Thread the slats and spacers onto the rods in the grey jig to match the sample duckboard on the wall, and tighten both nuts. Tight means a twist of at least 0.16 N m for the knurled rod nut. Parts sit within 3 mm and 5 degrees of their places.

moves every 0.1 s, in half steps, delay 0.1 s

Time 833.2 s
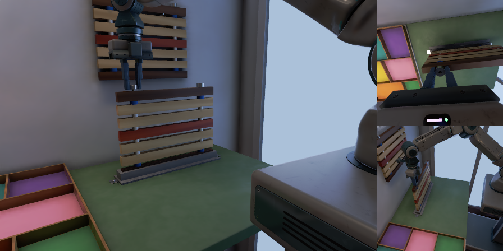C512 R459513431500600500597500526024e542439404

R501500504500608500500
R501500504500608500500
R503500503500608500500
R503500503500608500500
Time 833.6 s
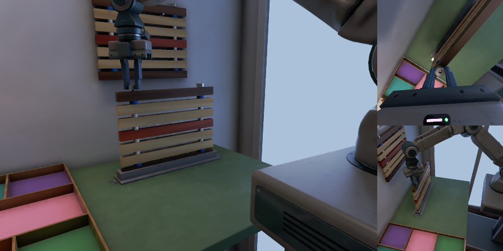C512 R459513430499600500585500448024e539436400

R503500503502608499500
R503500503501608497500
R503500503499608498500
R505500502500608500500
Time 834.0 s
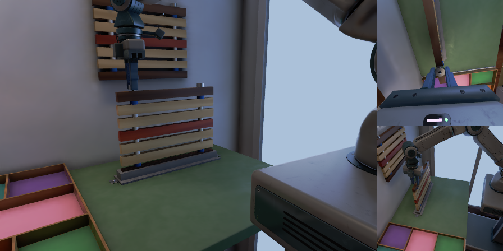C512 R458513431499600500522500402024e537433395

R505500502500610500500
R505502502499610498500
R503500503499608498500
R503500503499608498500e490498485
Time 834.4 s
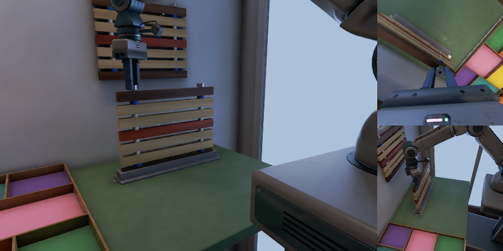C512 R459513431500600500444500417024e534431390

R503500501499608498500
R503500501500608500500
R503500501500608500500
R503500501500606500500
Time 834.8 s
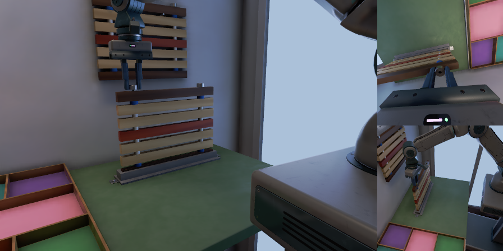C512 R459513431500600500401500484024e531431386

R503500501500606500500
R503500501500608500500
R501500502500608500500
R501500502500606500500
